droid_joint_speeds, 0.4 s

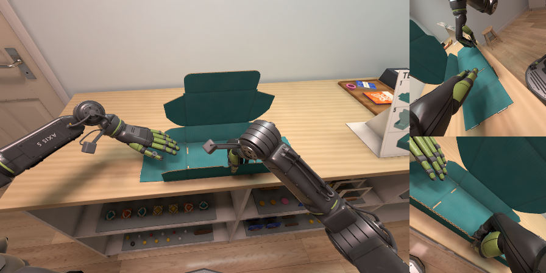R joints 46 13 -51 111 28 -104 44, 440 -5 905, -13 -4 -99, 95 29 -13, 0, tips 16 37 124, 22 50 125, 4 51 125, -12 50 121, -27 48 109. L joints 37 66 -39 102 -79 67 129, 430 284 888, 1 -3 -100, -31 95 -4, 30, tips 55 -103 75, 26 -143 97, 5 -153 102, -17 -145 97, -40 -123 85. Torso joints 412. Base. Head 12 46. Camera 100 18 1382, 68 14 -72, 20 -98 0

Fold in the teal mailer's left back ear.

[0.00, 0.00, 0.00, 0.00, 0.00, 0.00, 0.00, 1.00, 0.000, 0.000, 0.000, 0.000, 0.000, 0.000, 0.000, 0.000, 0.000, 0.000, 0.000, 0.000, 0.000, 0.000, 0.000, -0.18, 0.06, 0.21, -0.56, 0.57, 0.04, -0.73, 0.69, 0.000, 0.000, 0.000, 0.000, 0.000, 0.000, 0.000, 0.000, 0.000, 0.000, 0.000, 0.000, 0.000, 0.000, 0.000, 0.000, 0.000, 0.000, 0.000, 0.00, 0.00]
